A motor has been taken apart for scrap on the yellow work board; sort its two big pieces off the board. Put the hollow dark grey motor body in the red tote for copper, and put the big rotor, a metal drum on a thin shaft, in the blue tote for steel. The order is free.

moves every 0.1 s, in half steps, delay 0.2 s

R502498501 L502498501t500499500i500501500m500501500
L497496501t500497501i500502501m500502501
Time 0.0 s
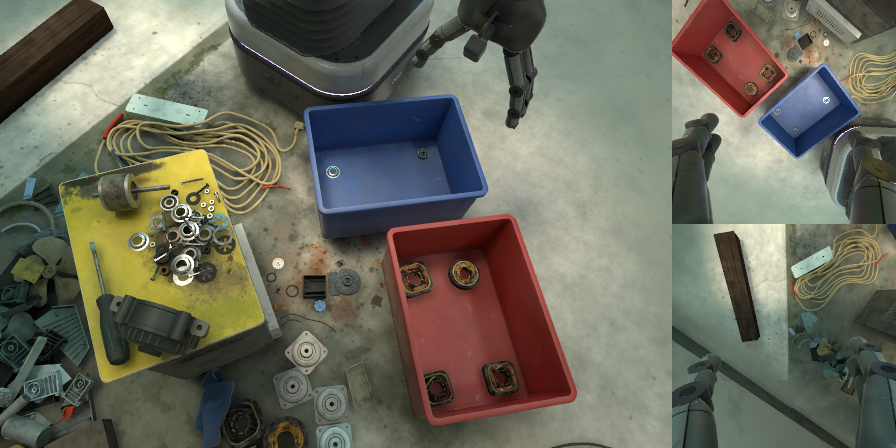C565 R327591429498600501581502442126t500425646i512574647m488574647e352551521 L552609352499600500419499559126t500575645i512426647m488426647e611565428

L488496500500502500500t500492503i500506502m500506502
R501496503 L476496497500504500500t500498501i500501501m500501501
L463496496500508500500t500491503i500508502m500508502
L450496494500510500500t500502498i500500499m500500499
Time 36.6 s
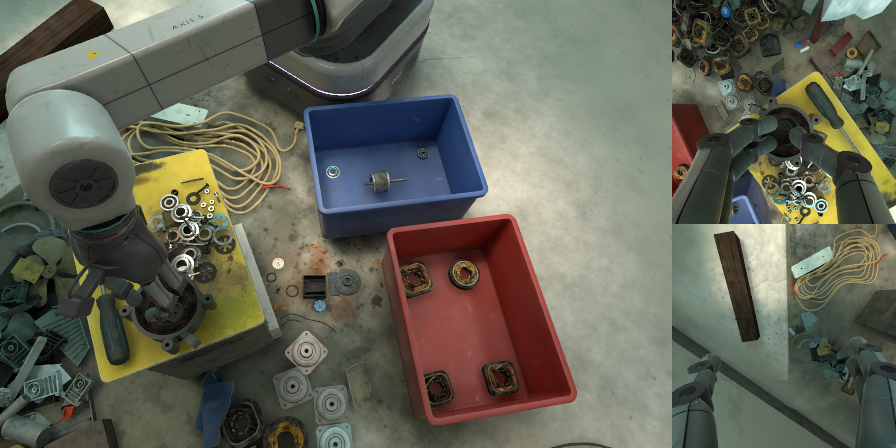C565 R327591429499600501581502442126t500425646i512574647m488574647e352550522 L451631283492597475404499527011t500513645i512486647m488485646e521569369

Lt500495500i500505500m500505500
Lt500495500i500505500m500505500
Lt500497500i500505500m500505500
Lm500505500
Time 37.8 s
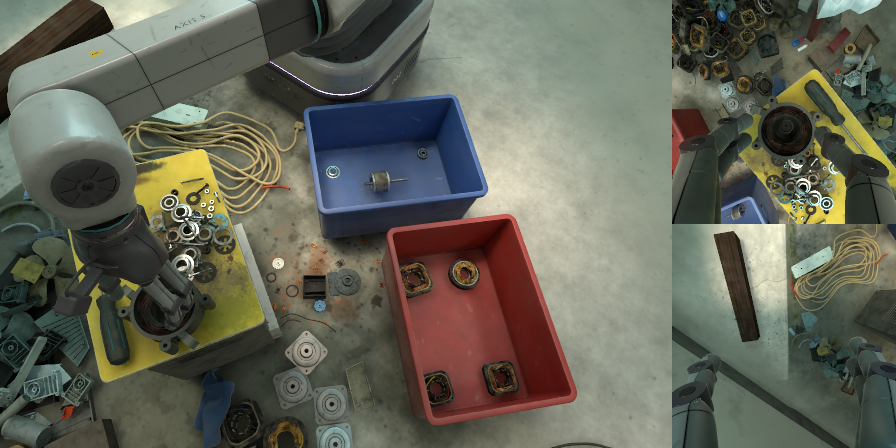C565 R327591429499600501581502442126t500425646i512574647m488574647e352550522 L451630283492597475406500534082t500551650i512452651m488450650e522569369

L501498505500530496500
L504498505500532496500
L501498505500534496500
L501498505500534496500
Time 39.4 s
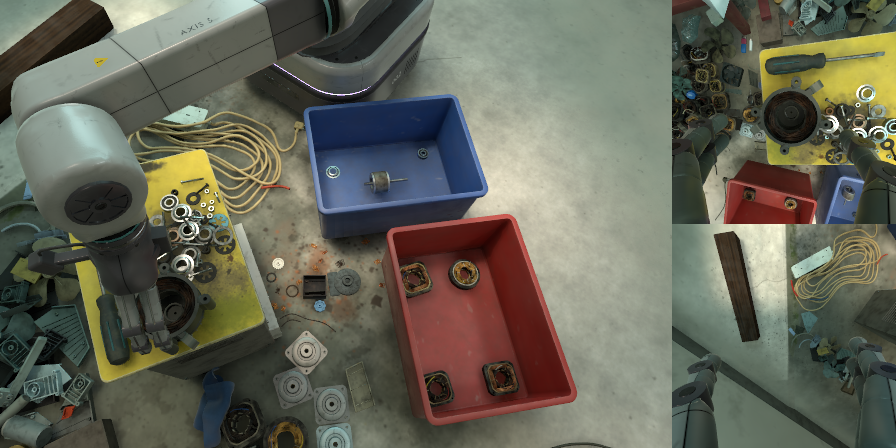C565 R327591429498600501581502442126t500425646i512574647m488574647e352550522 L451632286489599487476511596114t500566645i512435646m488435646e524565366

L503498506501534494500
L501498505501534494500
L503498506500534496500
L501498505499534495500
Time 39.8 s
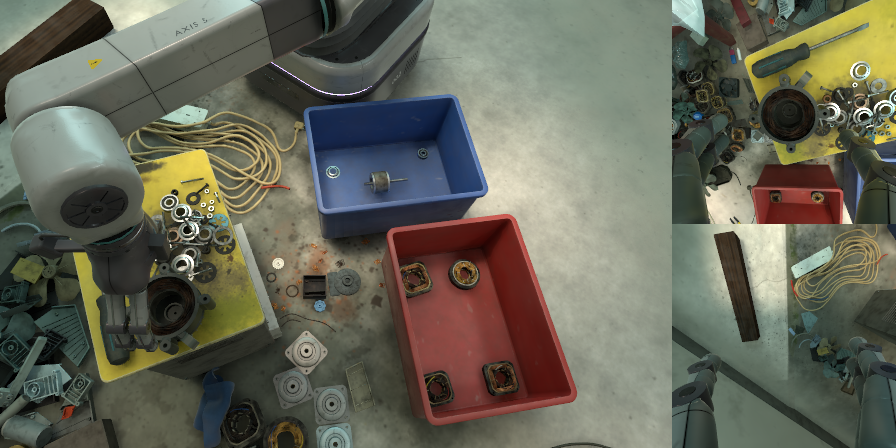C565 R327591429498600501581502442126t500425646i512574647m488574647e352550522 L451633288491599489502511599114t500566645i512435646m488435646e523563366

L504498505500534493500
L501498505501534494500
L504498505500532496500
L503498506500530496500
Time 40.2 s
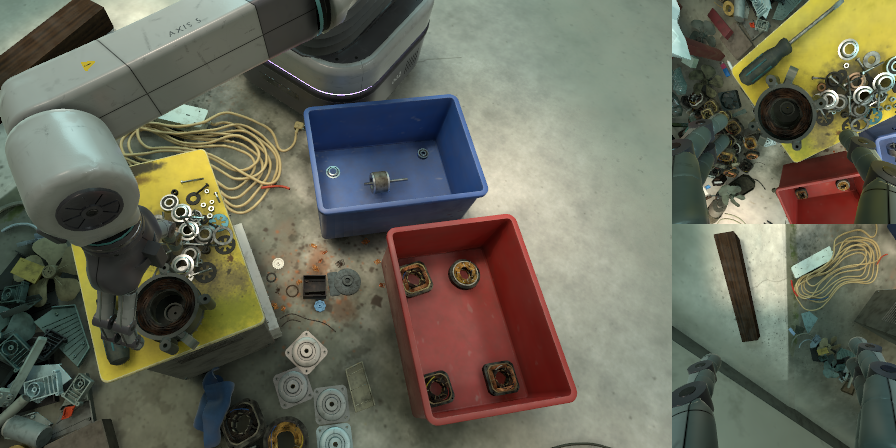C565 R327591429498600501581502442126t500425646i512574647m488574647e352550522 L451633288493599491527510596114t500566645i512435646m488435646e522562365

L503498506500528496500
L501498505500526496500
L502498504500520496500
L502496504499516497500
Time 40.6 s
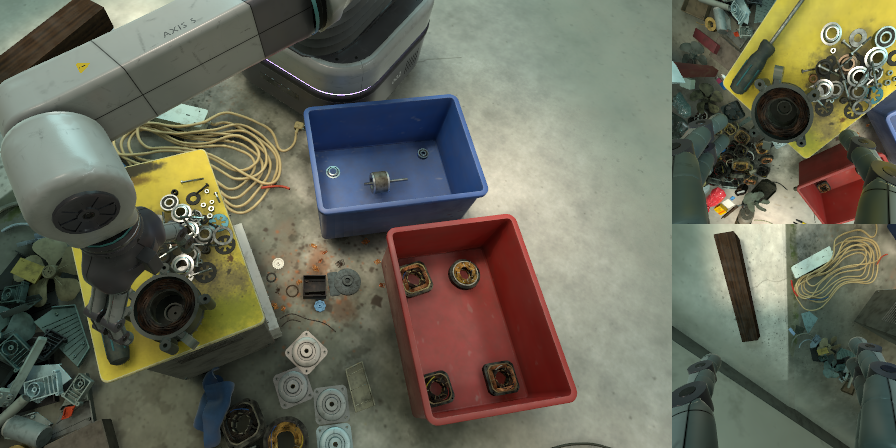C565 R327591429498600501581502442126t500425646i512574647m488574647e352550522 L451634289494600493548509587114t500566645i512435646m488435646e520561365

L501496505498510499500
L502496504500506500500
hold
hold
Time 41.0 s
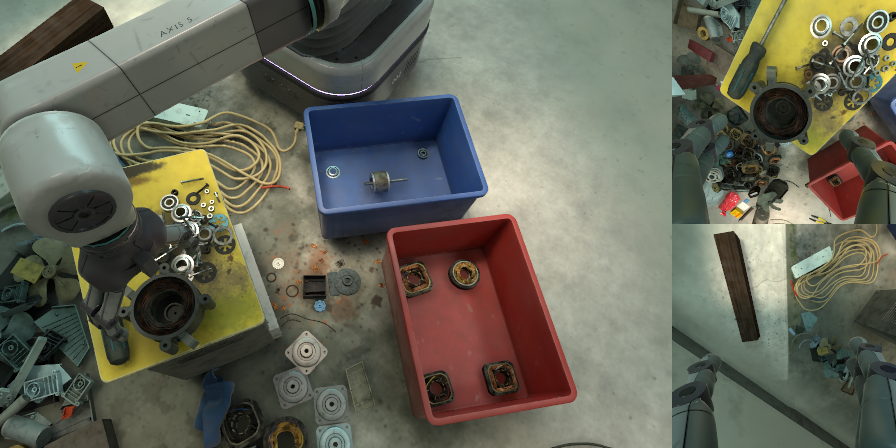C565 R327591429499600501581502442126t500425646i512574647m488574647e352550522 L451634290496600493557508582114t500566645i512435646m488435646e520561365

hold
R502504501e504518486 L502506504e481508505
R502522501501500498500e505554480 L501524505501500498500e474548513
R502536501e504582474 L501540505e472588516
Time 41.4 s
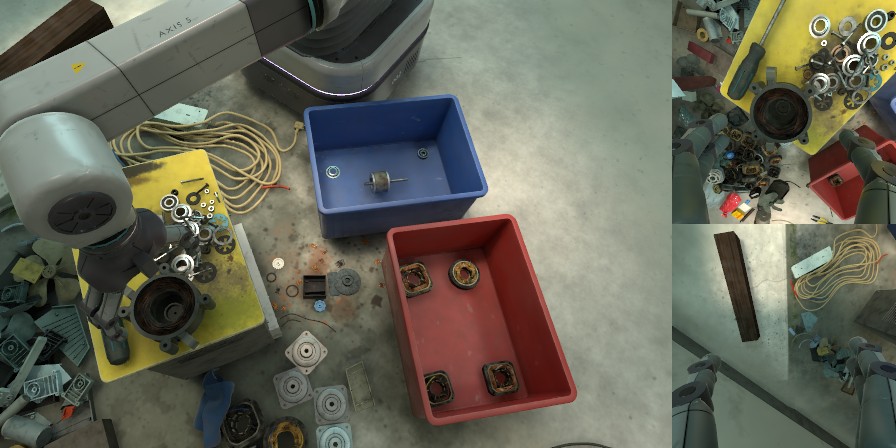C565 R327591429498600501581502442126t500425646i512574647m488574647e352550522 L451633290496600494558508581114t500566645i512435646m488435646e520561365

R502536501e503586476 L502538504e475600515
R501506498499500502500e503560479 Le476568516
R503482502498500503500e506528482 L503480499496500502500e472526516
L504478500e470510515
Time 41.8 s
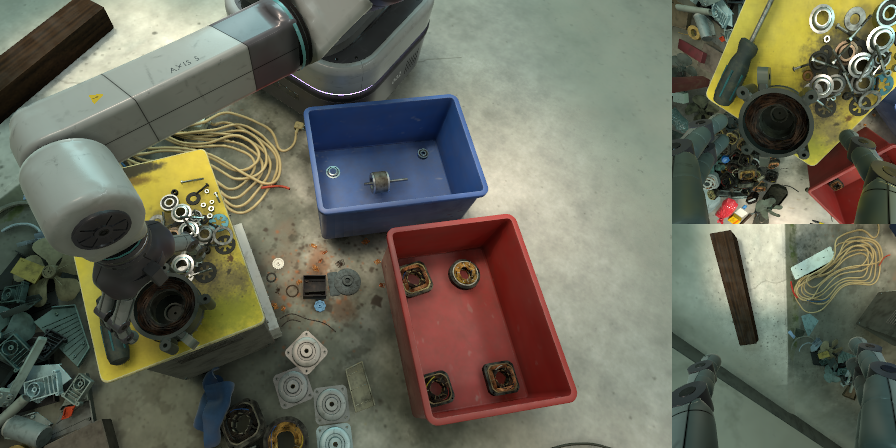C565 R327599429500600502582501442126t500425646i512574647m488574647e353565519 L451642290496600495558506581114t500566645i512435646m488435646e517577368

R502500504
hold
hold
R502496501 L502498501
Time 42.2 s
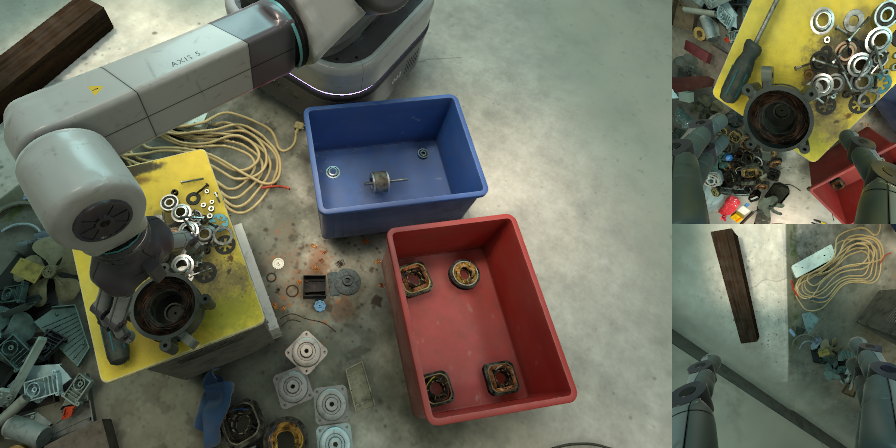C565 R327597430498600501582502442126t500425646i512574647m488574647e353568518 L451639290495600493558508581114t500566645i512435646m488435646e515581370

L502500501
L501504498
L501508498501498498500
R502498501 L501508498
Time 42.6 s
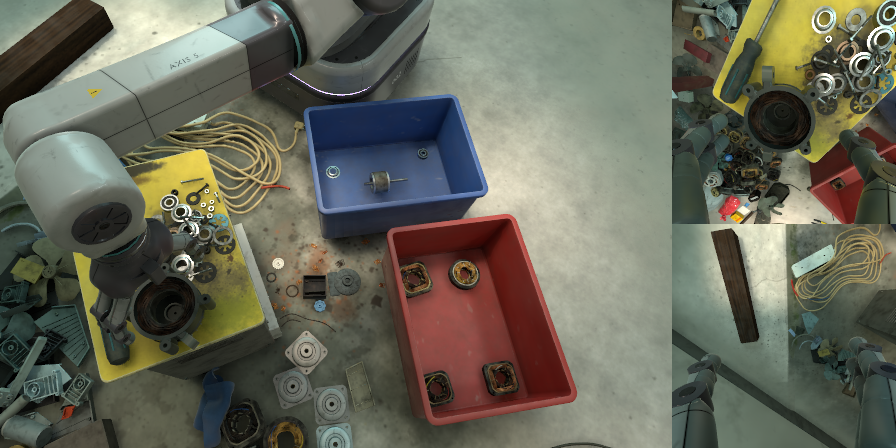C565 R327597429498600501582502442126t500425646i512574647m488574647e353568518 L451640290496600493558508581114t500566645i512435646m488435646e515581370

L501508498
L501508498502500501500
L502508501
L502506501
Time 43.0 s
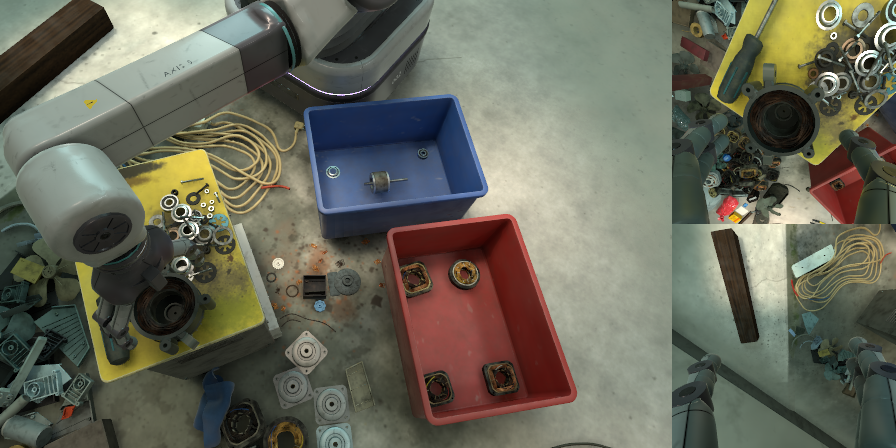C565 R327597429498600501582502442126t500425646i512574647m488574647e353568518 L451642288496600494557507582114t500566645i512435646m488435646e513580370

L502508501500500500500
L500508500
L502508501501500498500
L501508503
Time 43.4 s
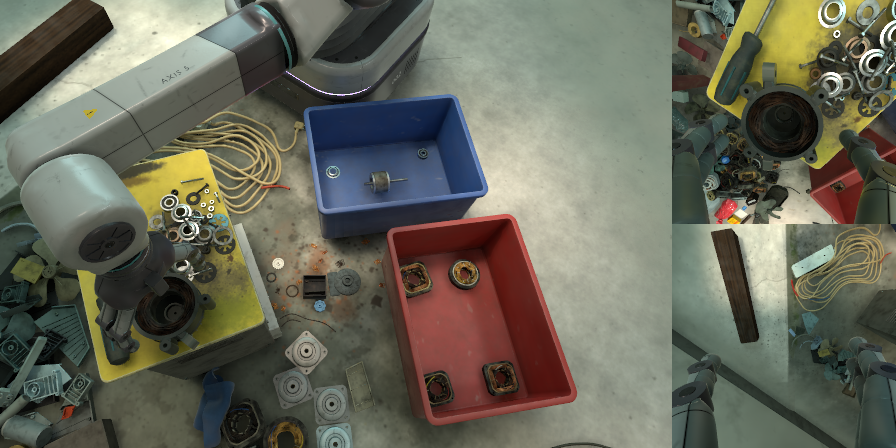C565 R327597429498600501582502442126t500425646i512574647m488574647e353568518 L451645288496600495557506582114t500566645i512435646m488435646e511579370

L501508503
L503508502
L503506502
L502508504
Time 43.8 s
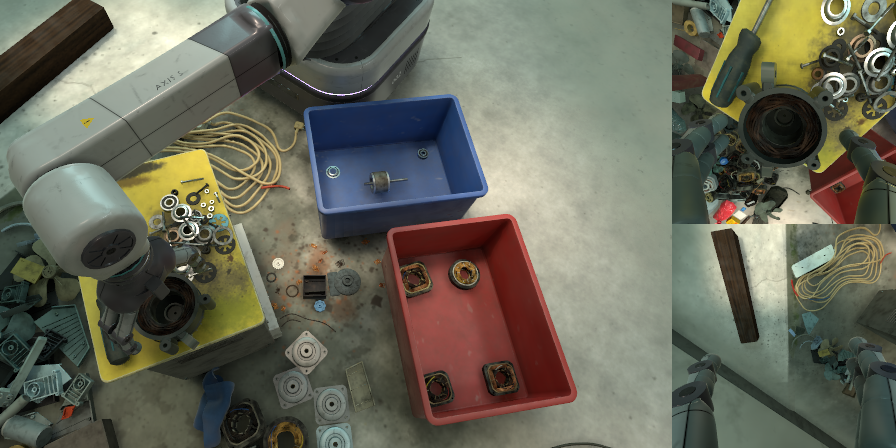C565 R327597429499600501582502442126t500425646i512574647m488574647e353568518 L450647288497600495557505582114t500566645i512435646m488435646e508578370

L501508503
L501508503
L502506504
L504508505
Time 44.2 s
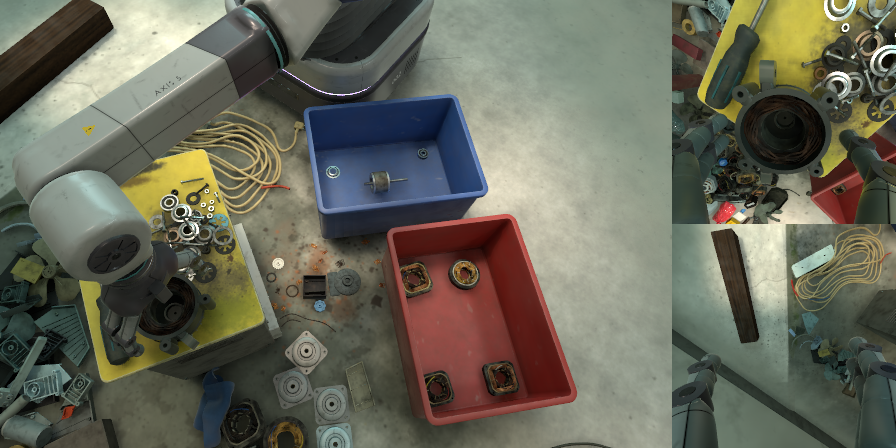C565 R327597429499600501582502442126t500425646i512574647m488574647e353568518 L450650287497600495557505582114t500566645i512435646m488435646e507577370

L502506504
L501506505
L501506505
L504506505
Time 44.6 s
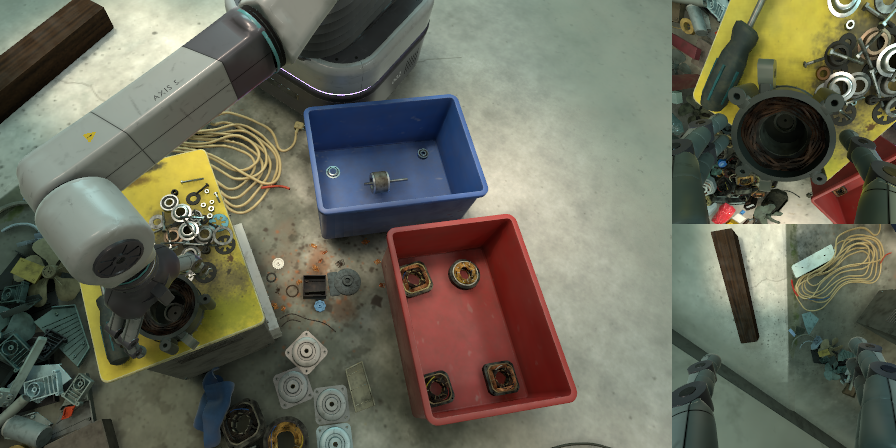C565 R327597429499600501582502442126t500425646i512574647m488574647e353568518 L450652287497600495557505582114t500566645i512435646m488435646e505576370

L502502504
L504498505
hold
hold
